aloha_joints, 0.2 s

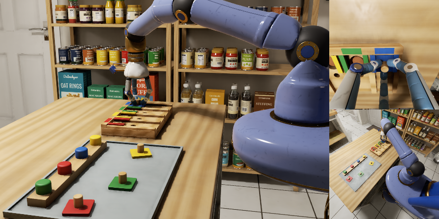R joints 16 68 -40 53 38 70 72, 584 -337 50, -1 -1 -100, -51 -86 2, 17, tips 0 -14 146, 14 8 147, -17 9 147. Torso joints 528. Base. Camera 227 916 384, 19 -94 -27, -98 -20 0
[0.282, 1.189, -0.690, 0.924, 0.665, 1.213, 1.255, 0.12, 0.000, -0.014, 0.146, 0.014, 0.008, 0.147, -0.017, 0.009, 0.147, 0.528, 0.000, 0.000, 0.000]

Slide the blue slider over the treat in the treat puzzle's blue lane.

[0.282, 1.188, -0.690, 0.923, 0.664, 1.215, 1.255, 0.20, 0.000, -0.021, 0.146, 0.020, 0.011, 0.146, -0.022, 0.012, 0.146, 0.528, 0.000, 0.000, 0.000]
